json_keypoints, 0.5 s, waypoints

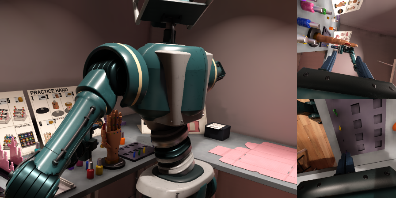R 323 -384 59, 0 0 -100, 100 2 0, 2. L 291 43 182, 38 -93 0, 0 0 100, 56. Base. Camera -479 772 527, 58 -79 -18, -79 -60 7
{"right": {"points": [323.1, -384.8, 178.6, 312.5, -384.7, 58.6, 334.4, -384.3, 58.6]}, "left": {"points": [245.4, 154.5, 182.7, 290.8, 43.4, 220.5, 290.7, 43.5, 144.5]}, "base": [0.0, 0.0, 0.000]}

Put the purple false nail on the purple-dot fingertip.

{"right": {"points": [323.1, -366.7, 262.7, 313.4, -366.7, 142.7, 333.4, -366.3, 142.8]}, "left": {"points": [245.2, 154.3, 182.9, 290.6, 43.2, 220.8, 290.6, 43.3, 144.7]}}
